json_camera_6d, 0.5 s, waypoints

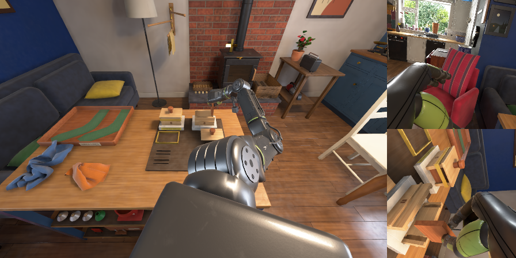R 114 -145 833, 0 20 98, -100 -5 1, 0, tips 15 35 124, 16 55 126, 6 45 63, -10 43 56, -22 42 51. L -515 321 103, -54 -2 84, 84 1 54, 96, tips 15 12 123, 21 -106 124, 4 -106 125, -13 -107 122, -28 -104 102. Base. Head -71 43. Camera 642, 0 -73 -69
{"right": {"position": [0.114, -0.145, 0.833], "rotation": [-0.052, 0.979, -0.199, -0.999, -0.051, 0.009], "gripper": 0.000, "thumb": [0.015, 0.035, 0.124], "index": [0.016, 0.055, 0.126], "middle": [0.006, 0.045, 0.063], "ring": [-0.010, 0.043, 0.056], "little": [-0.022, 0.042, 0.051]}, "left": {"position": [-0.515, 0.321, 0.103], "rotation": [0.017, -1.000, -0.015, 0.841, 0.006, 0.541], "gripper": 0.096, "thumb": [0.015, 0.012, 0.123], "index": [0.021, -0.106, 0.124], "middle": [0.004, -0.106, 0.125], "ring": [-0.013, -0.107, 0.122], "little": [-0.028, -0.104, 0.102]}, "base": [0.000, 0.000, 0.000], "head": [-1.245, 0.753]}

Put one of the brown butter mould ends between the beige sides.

{"right": {"position": [0.118, -0.138, 0.836], "rotation": [-0.048, 0.980, -0.191, -0.999, -0.046, 0.014], "gripper": 0.000, "thumb": [0.016, 0.048, 0.120], "index": [0.019, 0.042, 0.121], "middle": [0.006, 0.045, 0.063], "ring": [-0.010, 0.043, 0.056], "little": [-0.022, 0.042, 0.051]}, "left": {"position": [-0.515, 0.321, 0.103], "rotation": [0.017, -1.000, -0.016, 0.841, 0.005, 0.540], "gripper": 0.096, "thumb": [0.015, 0.012, 0.123], "index": [0.021, -0.106, 0.124], "middle": [0.004, -0.106, 0.125], "ring": [-0.013, -0.107, 0.122], "little": [-0.028, -0.104, 0.102]}, "base": [0.000, 0.000, 0.000], "head": [-1.245, 0.753]}
